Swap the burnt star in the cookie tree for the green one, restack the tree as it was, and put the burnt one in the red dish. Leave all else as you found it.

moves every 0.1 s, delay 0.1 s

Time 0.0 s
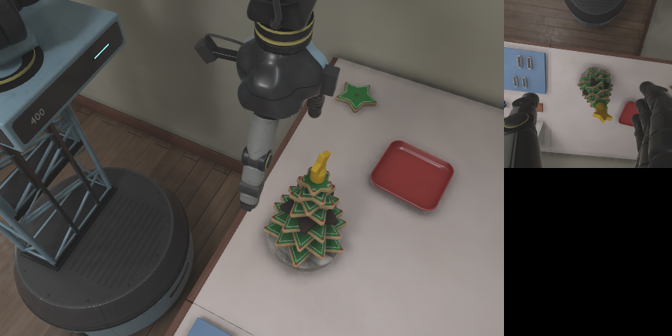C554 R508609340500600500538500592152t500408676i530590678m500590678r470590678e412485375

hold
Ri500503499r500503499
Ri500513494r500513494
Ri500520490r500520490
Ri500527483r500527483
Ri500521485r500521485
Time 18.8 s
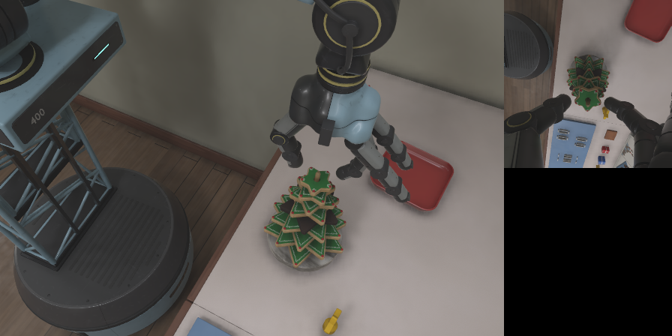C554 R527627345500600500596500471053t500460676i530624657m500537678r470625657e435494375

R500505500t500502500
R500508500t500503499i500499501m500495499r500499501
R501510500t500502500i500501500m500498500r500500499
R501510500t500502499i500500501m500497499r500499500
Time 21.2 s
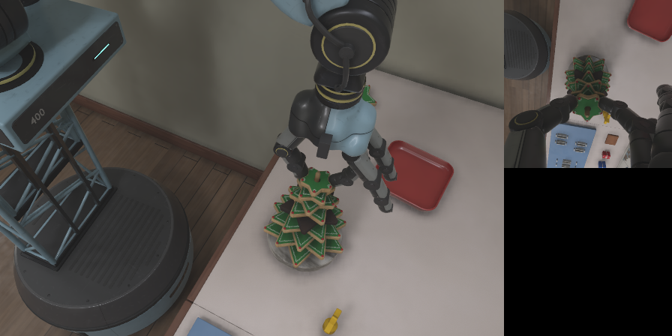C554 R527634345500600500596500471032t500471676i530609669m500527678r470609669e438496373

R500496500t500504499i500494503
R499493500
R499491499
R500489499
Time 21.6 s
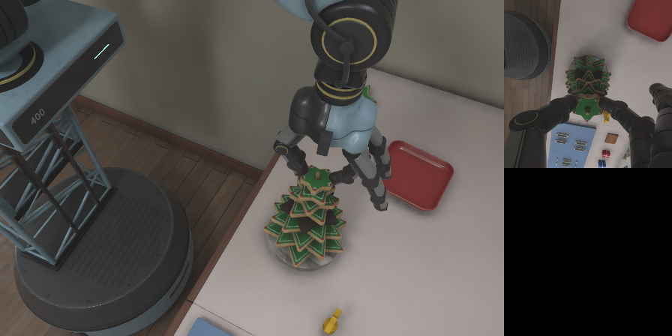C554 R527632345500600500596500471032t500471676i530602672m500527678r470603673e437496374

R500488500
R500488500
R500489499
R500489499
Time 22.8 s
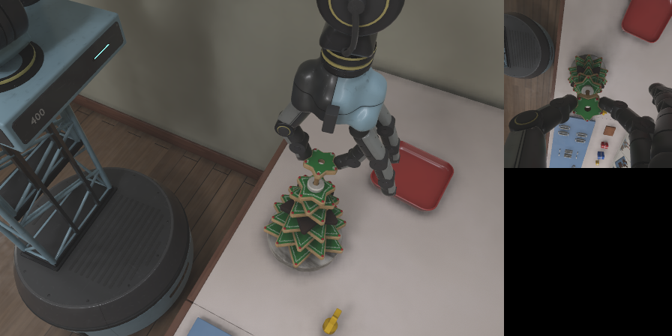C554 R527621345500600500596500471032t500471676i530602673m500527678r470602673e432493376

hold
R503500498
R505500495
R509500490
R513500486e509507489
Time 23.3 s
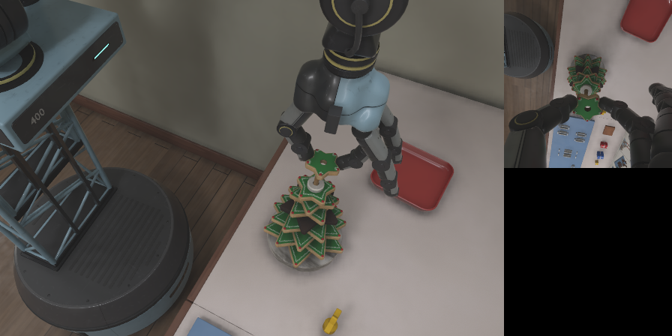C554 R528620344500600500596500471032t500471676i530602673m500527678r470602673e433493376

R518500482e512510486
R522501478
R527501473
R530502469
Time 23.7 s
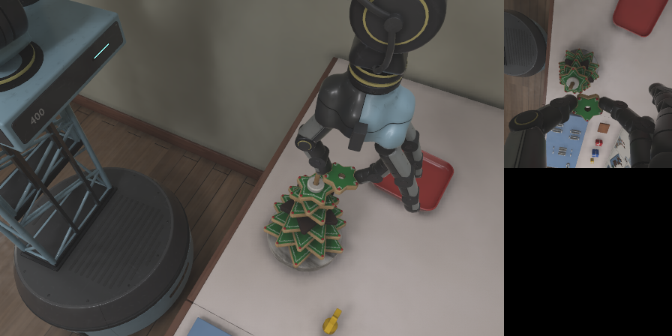C554 R535620337500600500596500471032t500471676i530602673m500527678r470602673e439498370

R533506466t500505499m500492498
R534512466t500506498i500498501m500490497r500498501
R532520468t500507498i500496502m500489496r500497501
R529528471t500508498i500495503m500487496r500496502
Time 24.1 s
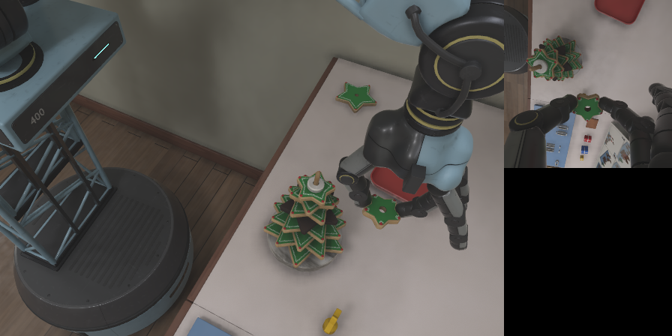C554 R549623323499600500596501471032t500471676i530601673m500527678r470602673e450509362

R524536476t500509498i500496502m500486496r500495502
R519542481t500510497i500497502m500485495
R512546487i500498501r500497501
R507548492i500498501r500498501
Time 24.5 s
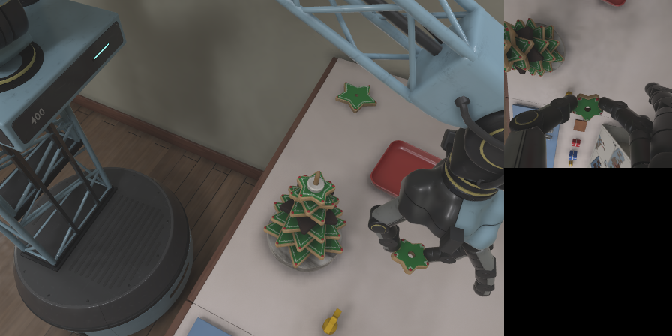C554 R559637313499600501596501471031t500471676i530597675m500526678r470597675e462523354

R504549497
R502549500
R501546501
R500542501
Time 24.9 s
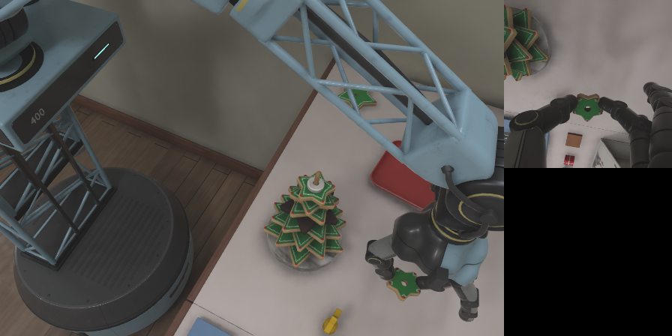C554 R562658310499600500596501471031t500472676i530595676m500526678r470595676e469534350

R499536501
R499530501
R499523501
R500517500t500506498m500489497
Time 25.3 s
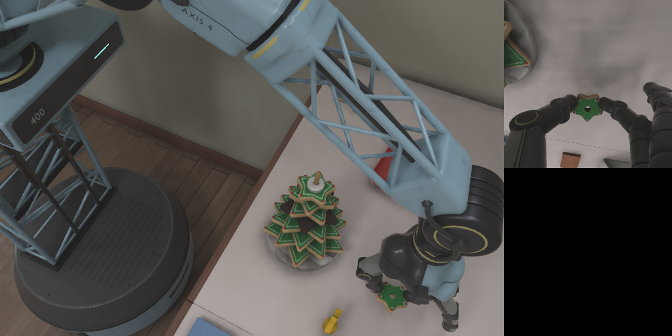C554 R562674311499600500596501471031t500472676i530595676m500526678r470595676e473541349

R500513499t500504499i500501500m500493498r500501499
R500511499i500504498r500504498
R500508500i500505498r500505498
R500507500i500505497r500505498
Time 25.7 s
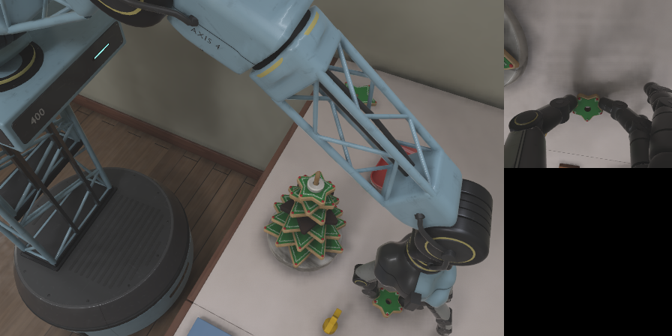C554 R562680310500600500596500471032t500471676i530596676m500526678r470596675e475545348

R499506500
R499505500i500502499r500502499
R499503500
R500503500
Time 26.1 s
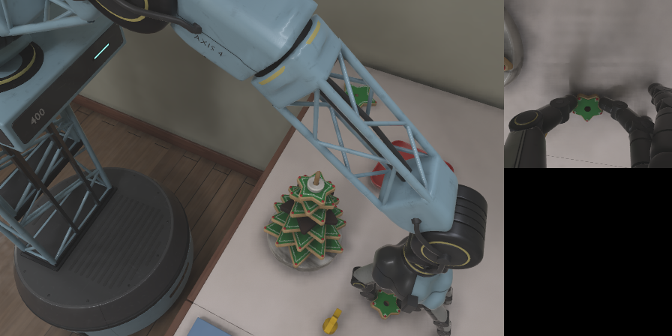C554 R562683311500600500596500471032t500471676i530601673m500526678r470600674e475546347

hold
Rt500505499i500499500m500491498
Rt500506498i500497501m500490497r500497501
Rt500507498i500496502m500488497r500496502
Rt500509498i500496502m500486496r500496502
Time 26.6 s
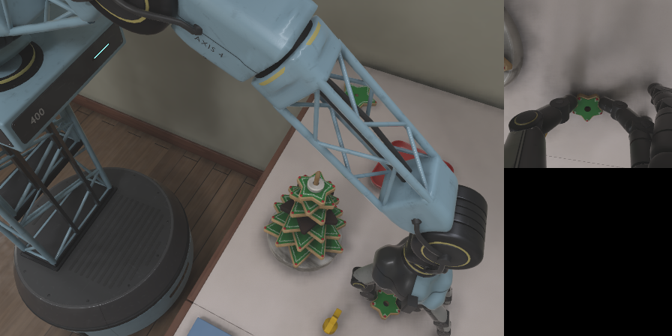C554 R562683311499600500596501471032t500471676i530600674m500526678r470599674e475547347

R500503500t500510497i500496502m500485495r500497502
Rr500497501
R500504499
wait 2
R500504500t500505499m500493498
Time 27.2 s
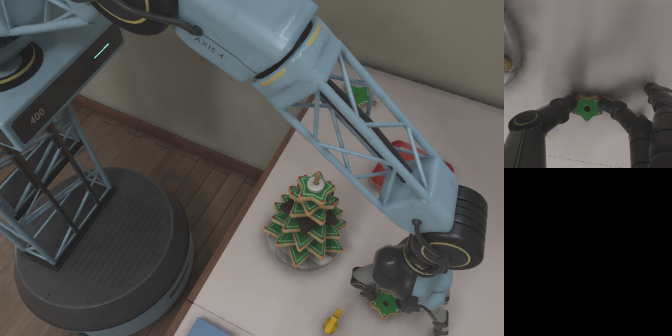C554 R562683310499600500596501471032t500471675i530596676m500526677r470595676e476547347

Rt500501500m500500501
Rt500499500m500501500
hold
Rt500499500m500501500
Rt500498500m500501500
Rt500494500i500502499m500506500r500502499
Rt500490501i500515492m500510501r500514493
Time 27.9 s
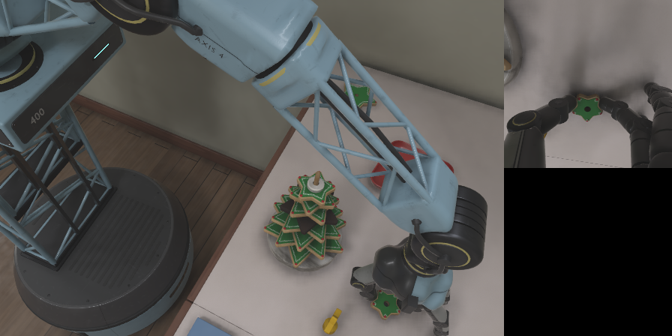C554 R562683310500600500596500471034t500470675i530596676m500527677r470595676e476547347

Rt500489501i500520489m500511501r500517491
R499504500t500489501i500519488m500510501r500520488
Rt500491501i500513490m500509501r500517488
Ri500509492m500508502r500512491
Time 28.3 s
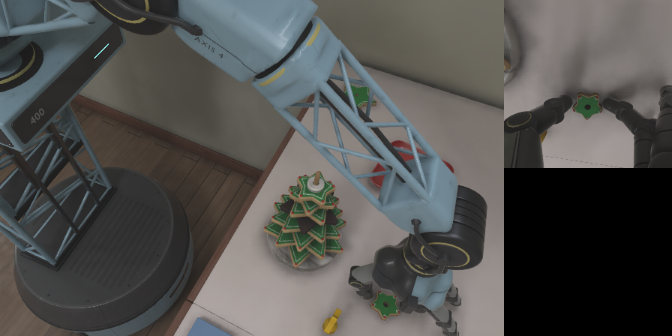C554 R562683310500600500596500471050t500462675i530616664m500535677r470615665e475547347

Rt500498501i500507494m500502501r500507494
Rt500504500i500501499m500494500r500500499
Rt500509499i500494505m500488498r500495504
Rt500511498i500492506m500485497r500493506
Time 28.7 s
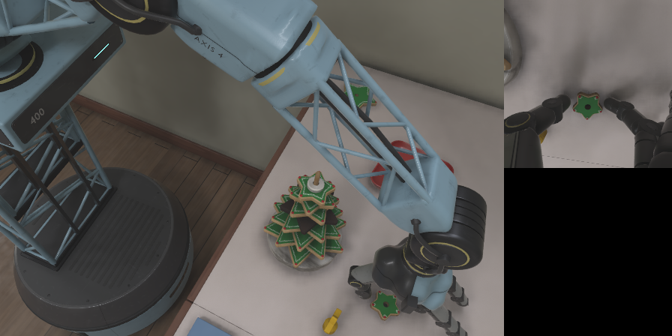C554 R562683310500600500596500471051t500460675i530623659m500535677r470620661e475547347

Rt500511499i500492506m500489498r500494505
R501502500t500499501i500507495m500509502r500506495
R501500500t500495502i500508494m500513503r500506495
R500497500i500507494m500512503r500507494
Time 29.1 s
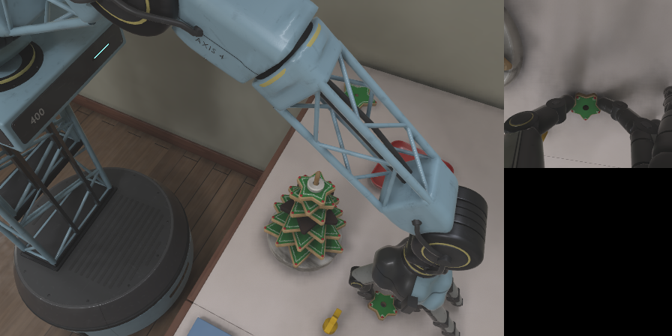C554 R562683310499600500596501471039t500466675i530621660m500529677r470617664e476547347

R499494500t500495502r500506494
R500490500t500498501i500504497
R500485500t500500499m500500499
R500479500t500501499i500502498m500499499
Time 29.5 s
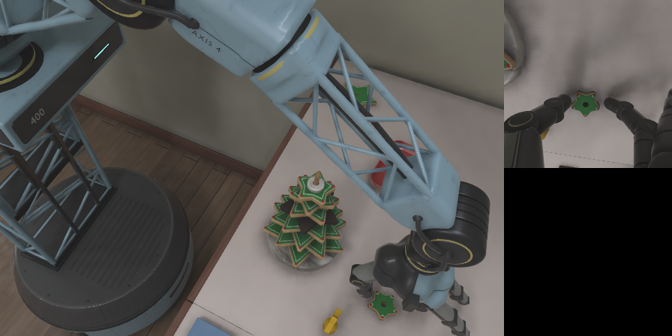C554 R562680310500600500596500471052t500461677i530623658m500537679r470623658e475545348

R500473500i500501499
R501467500
R501462500
R500456500t500499500m500501500
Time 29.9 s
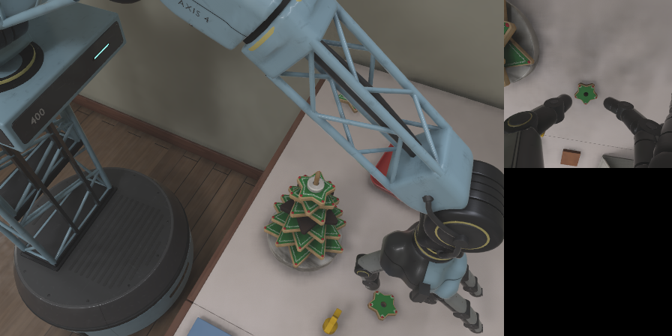C554 R562668310500600500596500471050t500462676i530625657m500536678r470624657e472539349

R500452500
R499451501
R497451503e484478505
R493452506t500499500m500501500
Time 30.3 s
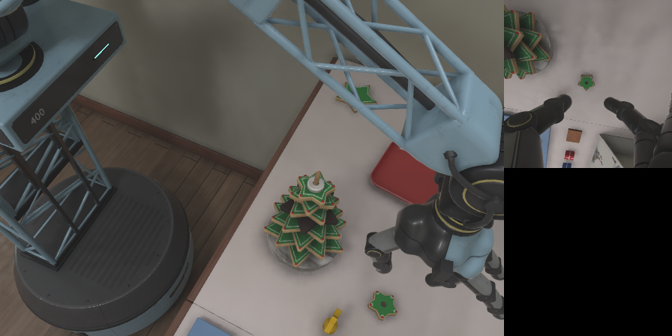C554 R562648311500600500596500471052t500461676i530625657m500537678r470624657e467530352

R489452509
R484457514t500499500
R478463519t500499500
R470473525t500498500m500501500
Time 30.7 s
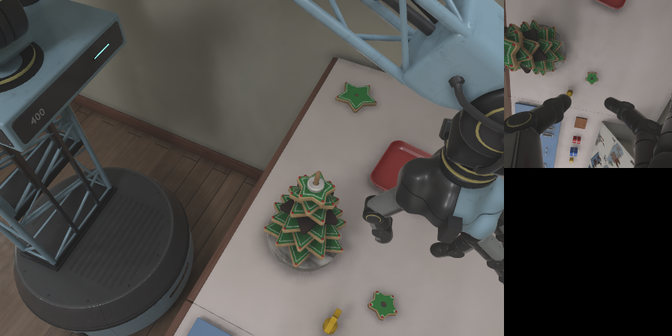C554 R556629315500600500596500471053t500461676i530625657m500537678r470624657e458518356

R466482529
R464490532m500502500
R462496532
R462500531t500499500
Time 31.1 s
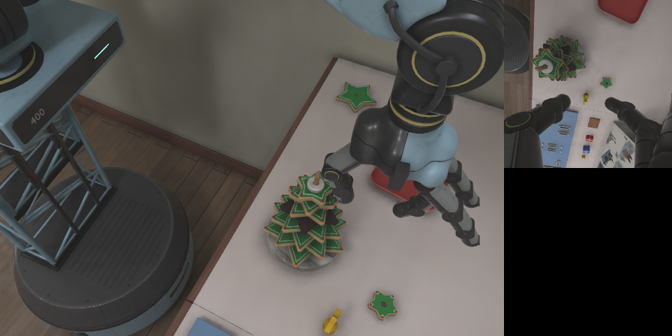C554 R542622327500600499596499471056t500459676i530625657m500538678r470624657e446504364

R464502529
R470508524
R479516517
R488522510
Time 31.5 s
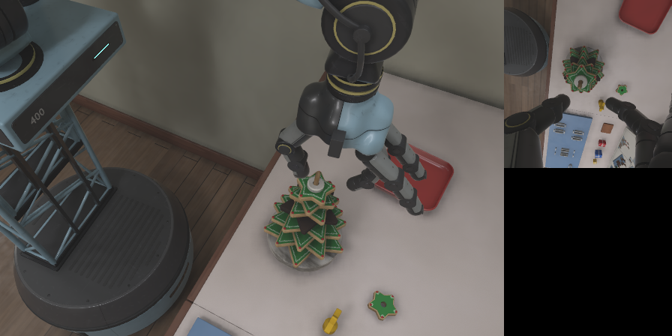C554 R527624339500600499596499471057t500459676i530625657m500539678r470624657e435495372

R495523504
R498518501
R499512499
R500506499
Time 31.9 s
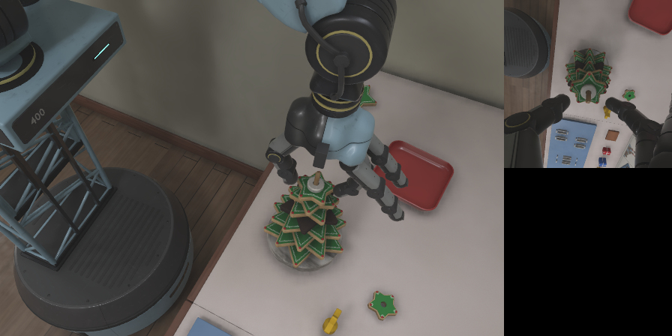C554 R525633340500600500596500471057t500459676i530625657m500539678r470624657e436496371

hold
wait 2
R500501500
R500503500t500501500m500499500
R500506500t500503500i500499501m500496500r500499501
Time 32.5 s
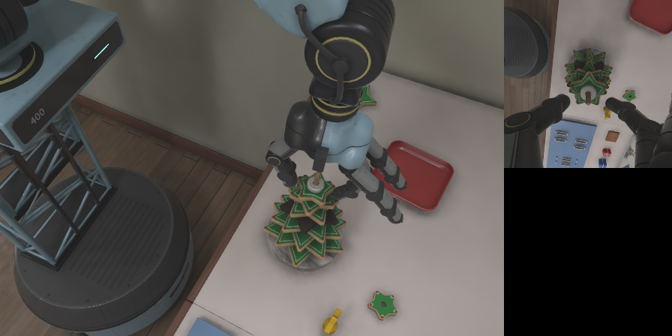C554 R525634340500600500596500471057t500459676i530625657m500539678r470624657e437497371

R500507501t500501500i500500501m500499500r500501500
R499507501t500502500m500498500r500500501
R499507500t500501500r500500501
R500505500t500503500m500496500r500498501
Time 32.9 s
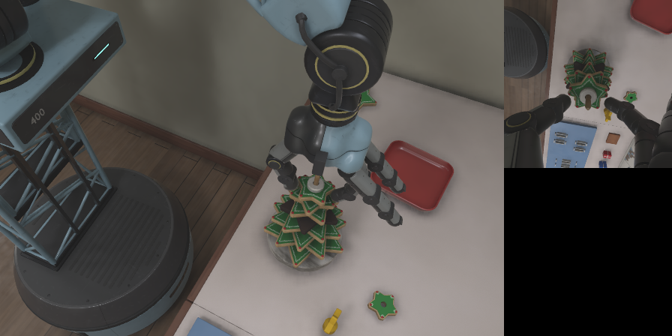C554 R525637340500600500596500471053t500460676i530625657m500537678r470625656e439498370

R500504500t500501500i500502498m500500501r500499500
Ri500502498m500501500r500502498
Rr500503497
Rt500502500m500498500r500505496
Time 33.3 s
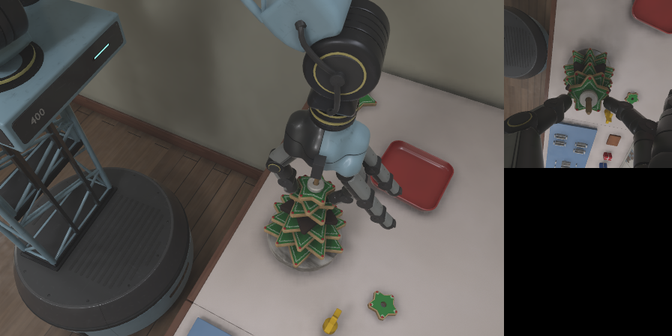C554 R525638340500600500596500471051t500462676i530623659m500536678r470621661e439498370

Rt500505500m500494500
Rt500508500m500490500
Rt500505500m500495500
Rt500501500m500499500
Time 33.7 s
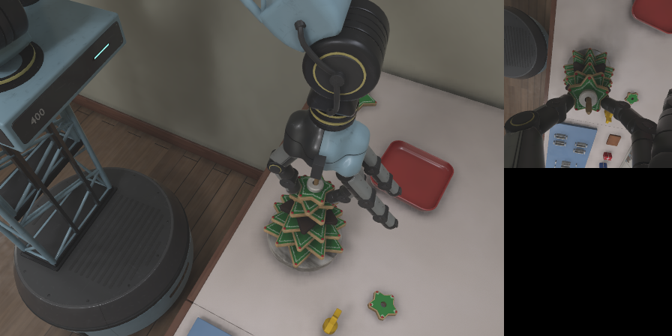C554 R525638340500600500596500471041t500466676i530622659m500530678r470623659e439498370

Rt500503499i500501499m500494498r500501499
Rt500507498i500498502m500488497r500497502
Rt500510497i500494505m500484495r500493506
Ri500492507r500492507
Rt500510498i500492506m500485496r500493505
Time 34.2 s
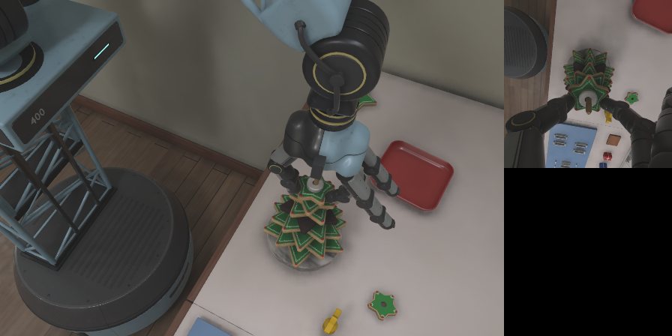C554 R525638340500600500596500471038t500467676i530619662m500529678r470617663e439498370

Ri500493505r500494504
Ri500494504r500494504
Ri500494504r500494504
hold
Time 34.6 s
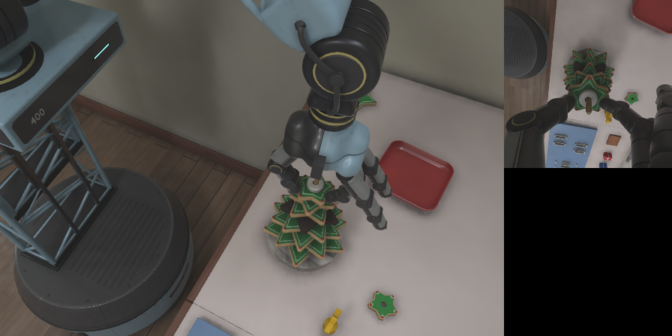C554 R525638340500600500596500471038t500468676i530610669m500529678r470609669e439498370

R500498500i500496502r500496502
R500495500
R500492500i500497501r500498501
R500491500i500496502r500497502
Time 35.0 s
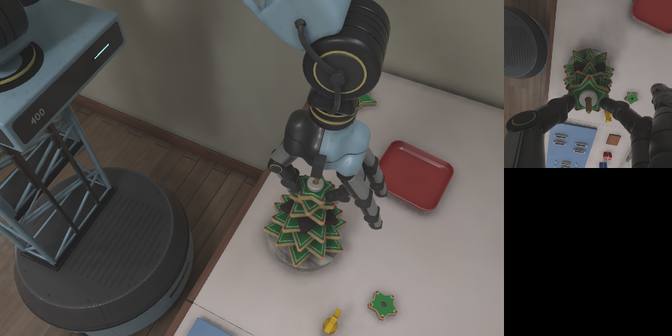C554 R525638340500600500596500471038t500468676i530604672m500529678r470603673e439498370

R500490500i500495502r500496502
R500489500i500495502r500498501
R500488500i500495502
R501488500i500496502r500499500
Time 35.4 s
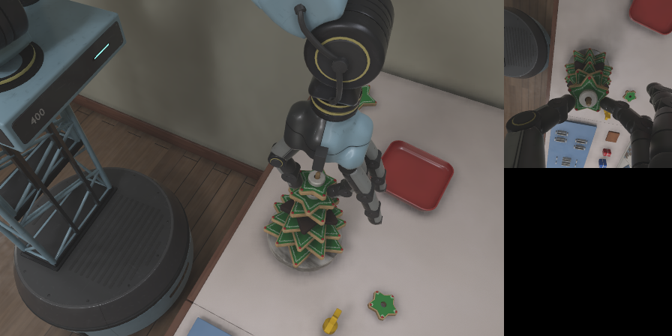C554 R525633340500600500596500471038t500468676i530598675m500529678r470600675e437496371

R501488501
R500488501
R500488500r500497501
R500488500
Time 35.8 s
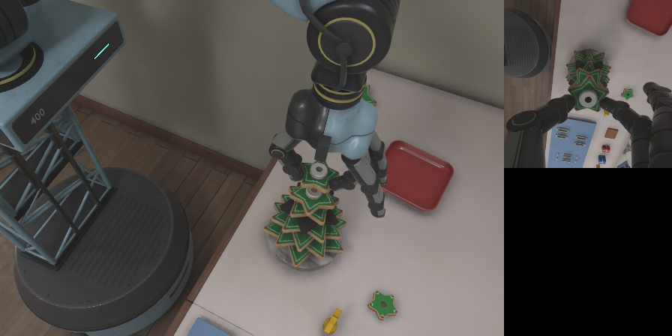C554 R525628341500600500596500471038t500468676i530595676m500529678r470599675e435495373

R500489500r500497501
R500490500
R500493500
R500495500
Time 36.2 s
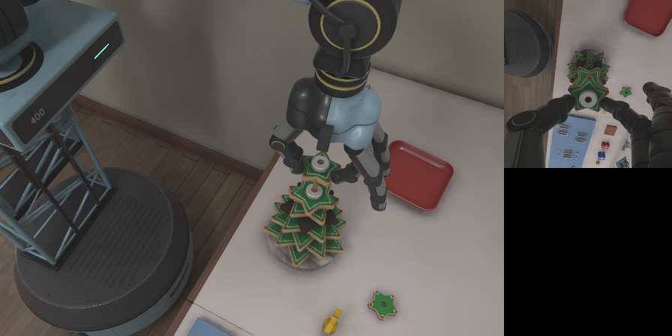C554 R526624341500600500596500471038t500468676i530594677m500529678r470595676e433494374

hold
hold
hold
R503500498
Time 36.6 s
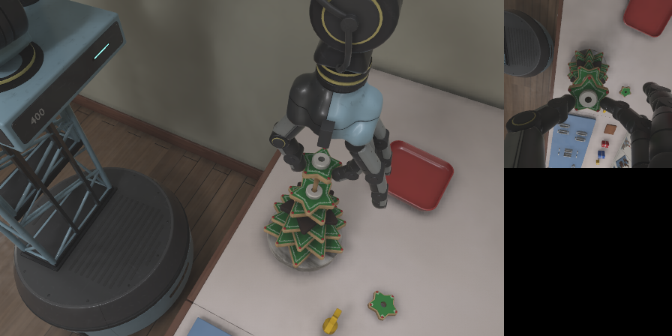C554 R526622341500600500596500471038t500468676i530594677m500529678r470595676e433493374

R506499497
R512500494
R517500493
R525500490
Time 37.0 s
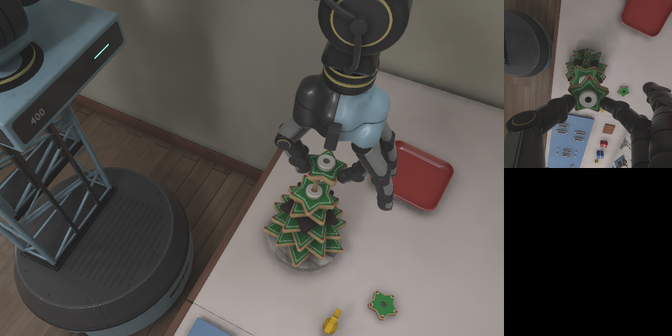C554 R528622339500600500596500471038t500468676i530594677m500529678r470595676e434495373

R530500488
R536501485
R540501483
R543504482
